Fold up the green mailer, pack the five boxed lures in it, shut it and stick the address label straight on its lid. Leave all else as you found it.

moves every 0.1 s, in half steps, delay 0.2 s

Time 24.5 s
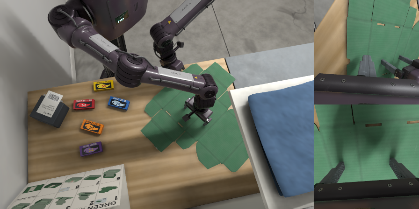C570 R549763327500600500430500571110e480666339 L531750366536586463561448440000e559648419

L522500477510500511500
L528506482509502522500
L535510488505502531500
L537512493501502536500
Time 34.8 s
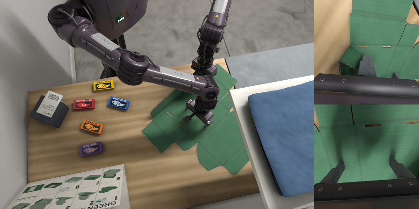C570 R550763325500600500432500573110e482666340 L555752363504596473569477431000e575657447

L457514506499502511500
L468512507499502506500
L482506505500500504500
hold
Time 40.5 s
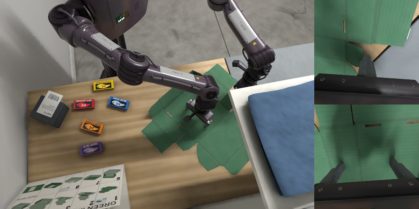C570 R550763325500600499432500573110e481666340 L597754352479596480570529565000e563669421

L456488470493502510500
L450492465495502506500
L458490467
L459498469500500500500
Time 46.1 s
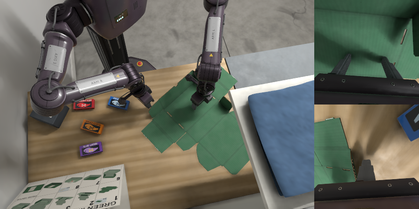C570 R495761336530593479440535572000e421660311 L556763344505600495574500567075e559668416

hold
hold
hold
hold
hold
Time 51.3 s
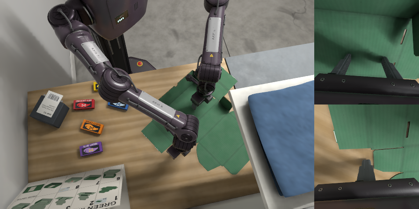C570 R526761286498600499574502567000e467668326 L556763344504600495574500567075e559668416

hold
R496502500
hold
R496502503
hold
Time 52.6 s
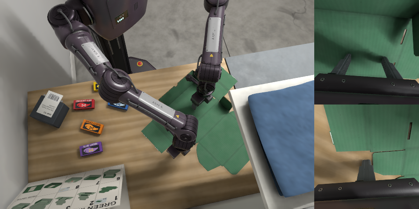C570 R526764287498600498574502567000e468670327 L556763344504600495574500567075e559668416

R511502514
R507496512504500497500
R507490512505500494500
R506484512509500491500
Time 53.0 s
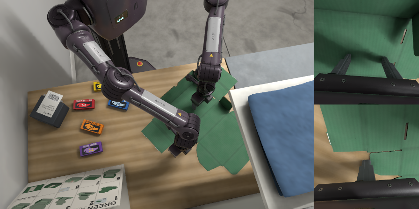C570 R527764288498600498574503567000e469670328 L556763344504600495574500567075e559668416

R507480512513498486500
R509478513515498483500
R511478514518500480500
R516478518522500477500
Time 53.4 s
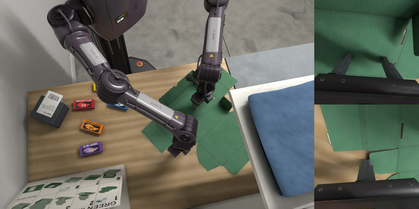C570 R528760288505600505574493567000e463668323 L556763344504600495574500567075e559668416

R518478522522498477500
R524480525518498480500
R526482528518498482500
R530482534514498485500
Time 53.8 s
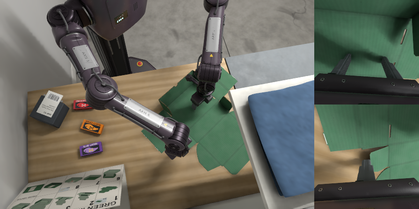C570 R529755290520596518572473564000e455668319 L556763344505600495574500567075e559668416

R534486536509500491500
R532484531
R535488534
R537496538
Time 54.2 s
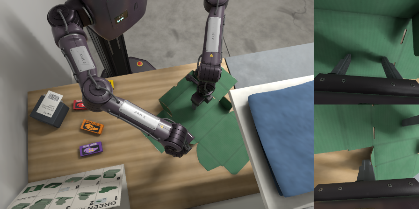C570 R536751296528592526569462562000e455668318 L556763344504600495574500568075e559668416

R539508539499500502500
R536522535
R533532533
R530532530497500501500
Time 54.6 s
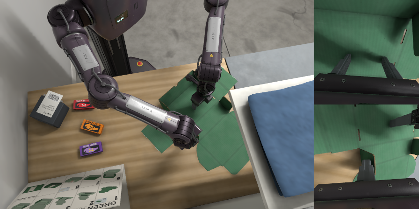C570 R544751304528593526569462562000e462670322 L556763344504600495574500568075e559668416

R526526528496500503500e538508527
R517524519496500505500e536506526
R507522508495500506500
R501518503
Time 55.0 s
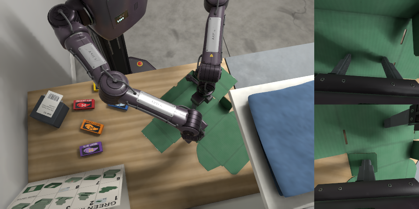C570 R550758310526594524569465563000e468672327 L556763344504600495574500568075e559668416

R499514502
hold
hold
R497502501
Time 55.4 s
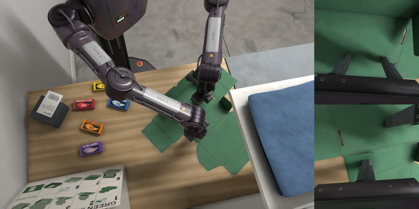C570 R551761310524594522570467563000e471673329 L556763344505600495574500568075e559668416

R497496501497500501500
R491482500493500501500
R483466499491502500500
R470458503487504498500
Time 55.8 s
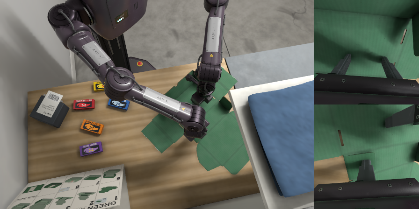C570 R551759310523595520570469564000e468672327 L556763344504600495574500568075e559668416

R456454512484504497500
R447460523481504498500
R447472532484502501500
R468486525492500503500
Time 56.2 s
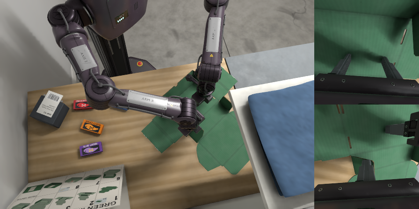C570 R542750312526596507572476565000e452667317 L556763344504600495574500568075e559668416

hold
hold
hold
hold
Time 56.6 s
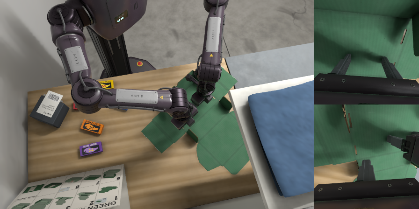C570 R538748315525597503572479566000e448665316 L556763344504600495574500568075e559668416

hold
hold
hold
R476502484491472505540
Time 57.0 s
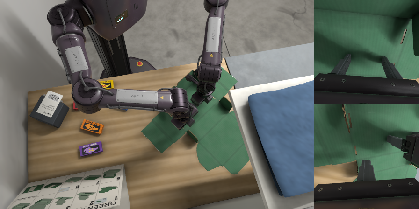C570 R538748315524597504572479566000e448666316 L556763344504600495574500568075e559668416

R453504469485444508540
R448502464484434510540
R454502467484434510540
R469504467485434508540
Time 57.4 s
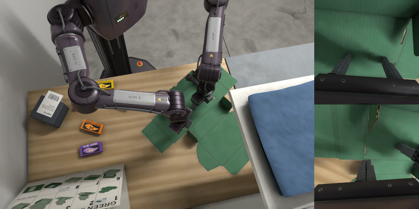C570 R530749310518598502547489588015e445663315 L556763344504600495574500568075e559668416

R485508471487432509540e522476510
R504508473489432510540e542480518 Le495506496
R517506475491434509540e553488523
R522510477493432510538
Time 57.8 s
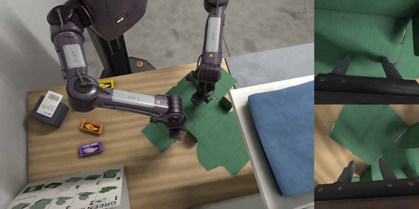C570 R526750303511599500497500600073e448658316 L556763344504600495574500568075e559668416

R523512475493432510500
R525510481492438507500
R526510488493446506500
R529510500496462505500
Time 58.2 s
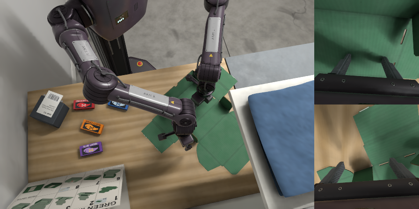C570 R531752298505600499449503586110e461657322 L556763344504600495574500568075e559668416

R533510515496478503500
R535510528
R531510533499498502500
R510506529
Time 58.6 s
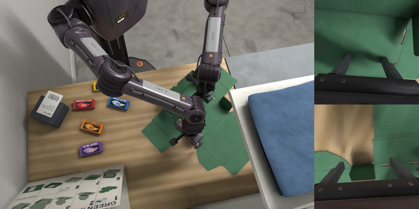C570 R537754299503600497433504574110e468659327 L556763344504600495574500568075e559668416

R490498526502500501500
R479478521507502503500
R476464522509500509500
R474460527510500511500
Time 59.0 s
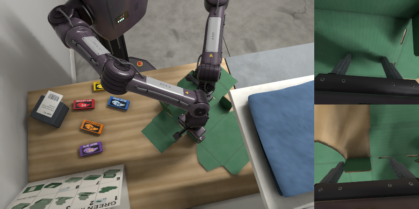C570 R538753305501600499433502574110e470658329 L556763343504600495574500568075e559668416

R470464535514500513500
R468470536514500513500
R464476538513500510500e499480502
R461486541511500510500
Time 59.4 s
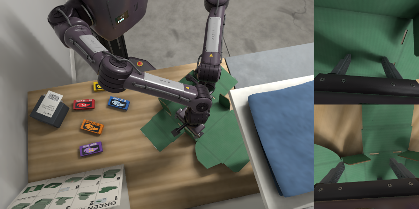C570 R534744311494600506433492574110e469653329 L556763344504600495574500567075e559668416

R461494541507500508500
R460502543507500508500e483492490
R461510539508500506500e486492491
R473518525500500500500e479494488
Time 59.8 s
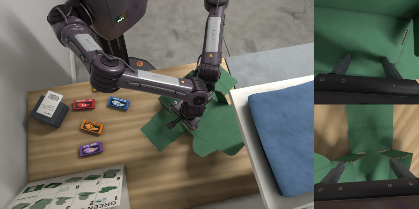C570 R527741319490599510433487573110e464648326 L556763344504600495574500567075e559668416

R486524511494500495500
R493522506495500496500
L501518503500500500500
hold
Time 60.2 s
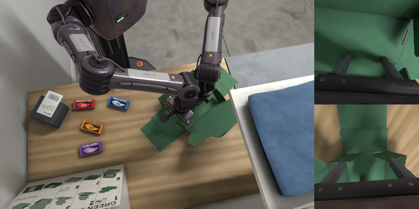C570 R524742322495600505433493573110e459646323 L556763344505600495574500567075e559668416

hold
R497524501495502496460 L501514503500500500479
R498532499486504487460 L501510503
R495538502485504486460
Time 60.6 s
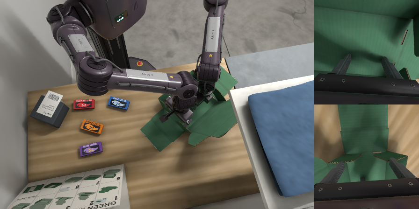C570 R524743321499600501433498574109e456646322 L556763344504600495574500567075e559668415

R492544507485502486460
R494540508487502490460
R494536508492502494460 L500508504
R494528504497500496465 L497496505
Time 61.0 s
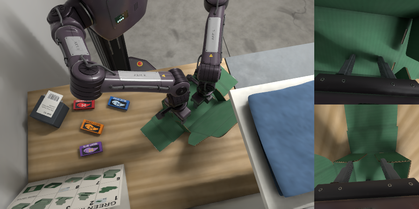C570 R525745320509599489435514575051e452647320 L556763343505600495574500567055e559668416

L495480511498502499500
L493444514495502496500
L491416523495502496500
L499410530495502497500e522442537
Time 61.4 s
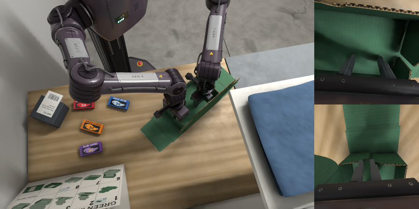C570 R525748321511599488435516574015e451647319 L555757345506600493575500567054e562665419

L512418539496502498500e521432545
R497510501 L540442556496502500500e532456568
R497512501 L568470572495500502500e541484590
R497514501 L581490581496500505500e536494592
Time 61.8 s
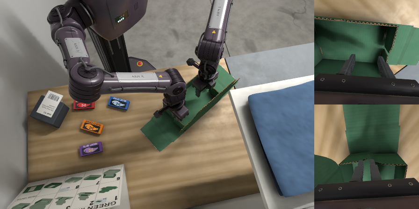C570 R525748321511599488435517574015e451647319 L559740354508599489576501565054e568652431

R497516501 L584498580e526502581
L586508574504500502500e517506566
R496516500501500503500 L590518572507500499500
L590522572508500497500
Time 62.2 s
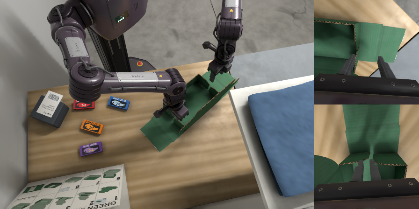C570 R525748321511599487435517574015e451648319 L578739371505599488576504565054e575652451

L587526573510500498500
L581536567510500502500
L569550560513500506500e502514496
L548556543513500506500
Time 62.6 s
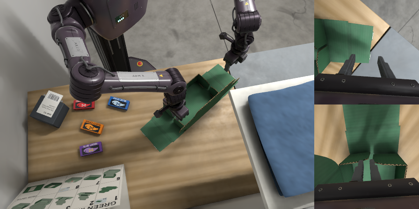C570 R525748321511599487435517574015e451648319 L597746387505600494576500565054e576655459

L528556525509498504500
R496514500 L509550509
L499540502
L496522498
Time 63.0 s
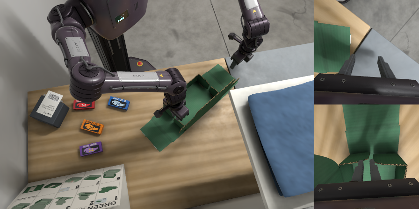C570 R525748321510599487435517575015e451648319 L605758394501600501575499566054e576660455

hold
hold
hold
hold
hold
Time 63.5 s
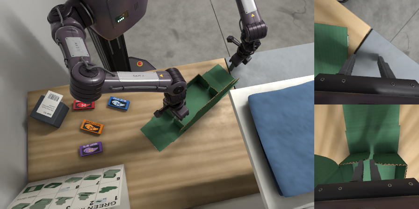C570 R525748321510599487435517574015e451648319 L605761394502600501575498566054e577661455

L498498499
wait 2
L498508495500502500500
L497516492
L494514493
L492510494
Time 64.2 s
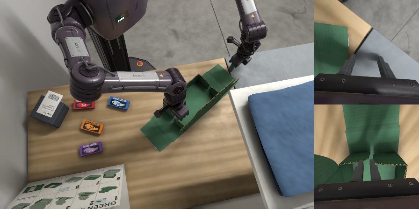C570 R525748321510599487435517574015e451648319 L605763393501600501576498565054e576662454

L489504490
L487502490
L485504489
L487502490
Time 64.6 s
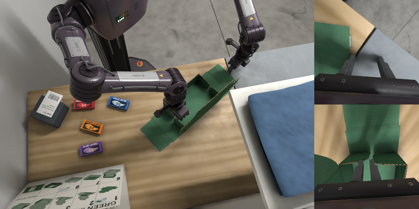C570 R525748321510599487435517574015e451648319 L603764391501600501576498565054e576663453

L488496492499500502500
L490490493497500505500
L491484491490500513500
L488482488481500522500
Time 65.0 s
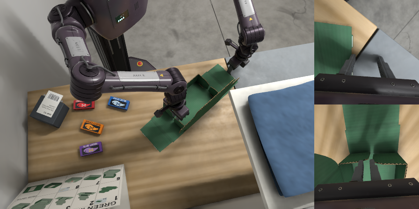C570 R525748321510599487435517574015e451648319 L603763391500600501576499566053e576663453

L487482490476500526500
L485482486474502527500
L481482484474500527500
L478480481475500528500
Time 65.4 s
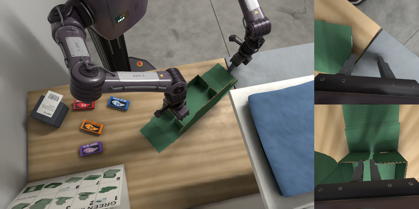C570 R525748321511599487435517574015e451648319 L601760389483597485574523564053e577664460

L477480478476500526500
L472482475477500525500
L471484477482500520500
L469488476486502515500
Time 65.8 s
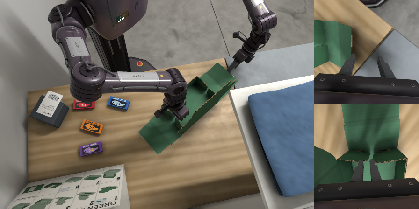C570 R525748321511599487435517574015e451648319 L597756385464588469566548558054e577667463

L468492474490502511500
L469498476
L475508482506500492500
L482514487516500481500
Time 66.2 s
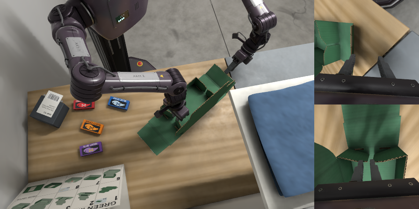C570 R525749321511599487435517574016e451648319 L592754381457582463562557553054e577669464

L477484483512498479500
L470448475504494482500e503474512
L462436469500494482500e499472511
L451446463501496485500e499476493
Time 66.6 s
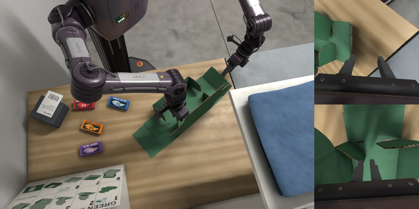C570 R525749321510599487435516574016e451648319 L588750377469589468568545559054e577666465

L446464459502496487500
L445478454498496490500
L447492457495496491500
L454500462494498493500
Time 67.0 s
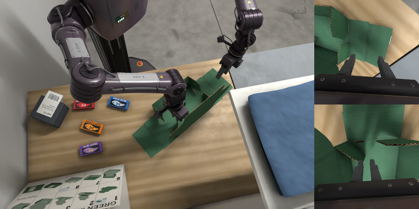C570 R525749321510599487435516574016e451648319 L577742368479592467570538561054e577662463

L465506470492496494500
L475508477490496493500
L488506488
hold
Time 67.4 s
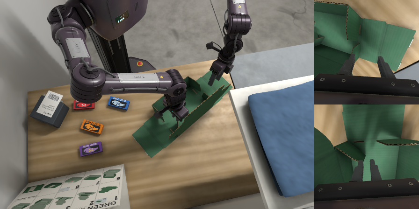C570 R525749321510599487435516574016e451648319 L569743361485591461570537560054e577665461

hold
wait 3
L496500503
hold
hold
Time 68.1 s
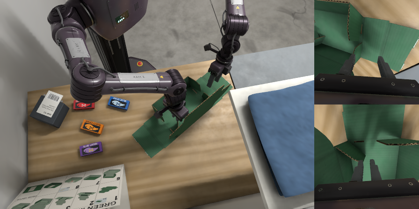C570 R525749321510599487435516574016e451648319 L569743360485591461571537560054e577665461

hold
L493490497504500495491
L484480488513502491500
L469472472522504486500e488462414
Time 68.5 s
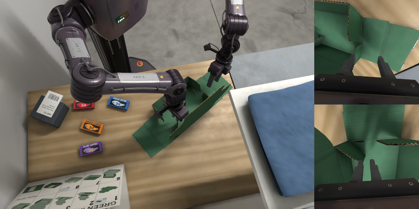C570 R525749321510599487435516574016e451648319 L568743360487591462571536561054e577664460

L455468459528504482500
L441474443528502478500
L431492436525502481500e437466362
L442518446518502486500e436474388
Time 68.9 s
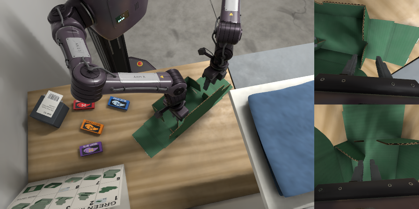C570 R525749321510599487435516574016e451648319 L559737351498598480576515564045e571656437

L463540462510500489500
L480560482505500494500
L494574495502500496500
L500574500501500498500
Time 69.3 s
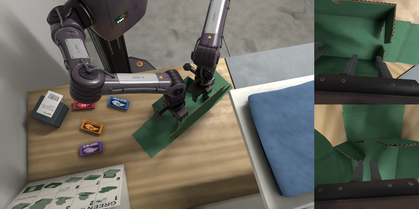C570 R524749321510599488435516574016e451648319 L550745342506599490577502564045e561656419

R499504502 L498562499501500498500
L498542499
L497526501
L499520502
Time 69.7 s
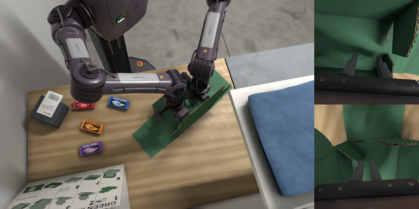C570 R525749321510599488435516574016e451648319 L550759341507599491577500564045e559663416

R497498501 L499522502
R497474501 L499520502501500498500
R494446499502502501500 L499516502
R478438481508502506500
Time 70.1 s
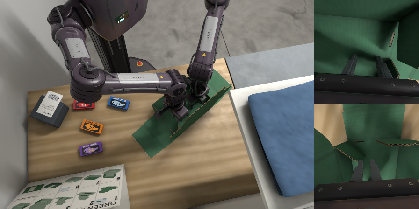C570 R524747321510599488435516574016e451647319 L550763341508599491577500564045e558666415

R464446463513502510500e476472500
R465462461513502510500
R474476472509502509500
R485490486
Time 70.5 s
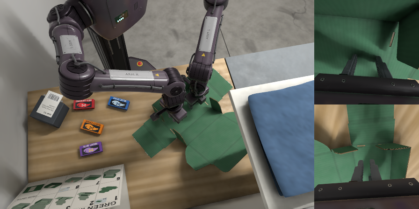C570 R518735315505600495436507576016e445641319 L550763341508599491577500564045e558666415

R495496496502500501500
hold
hold
hold
